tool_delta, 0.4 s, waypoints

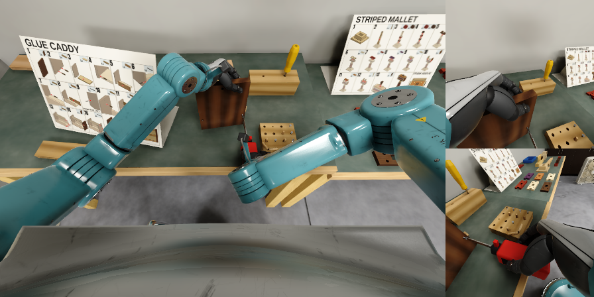R 92 546 272, -31 72 62, 94 31 12, 36, tips 16 19 124, 20 70 125, 4 71 125. L 47 422 433, 67 74 1, 4 -2 -100, 11, tips 17 -35 124, 20 -62 125, 4 -61 125. Base. Head 0 62. Camera 1409, 0 88 47, 100 0 0

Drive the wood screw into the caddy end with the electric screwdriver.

R503502503524500521485t506535489i500477493m500488496 L494504508498499499489t502458475i499529486m502517492 B500500500
